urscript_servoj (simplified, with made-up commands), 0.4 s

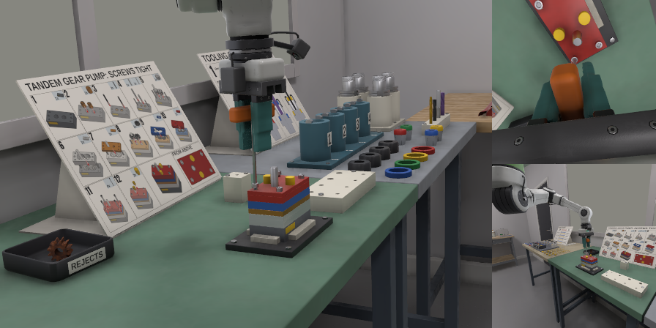R joints -20 108 115 109 -100 -61 -130, 687 -205 999, 1 0 -100, -72 69 0, 21. Torso joints 478. Base. Camera 612 724 1169, 10 -97 -21, -99 -8 -6
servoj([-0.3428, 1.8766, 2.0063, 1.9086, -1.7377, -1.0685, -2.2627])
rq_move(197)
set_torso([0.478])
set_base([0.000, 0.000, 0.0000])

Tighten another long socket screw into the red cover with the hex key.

servoj([-0.3697, 1.8328, 1.9590, 1.9153, -1.6992, -1.1252, -1.3236])
rq_move(255)
set_torso([0.476])
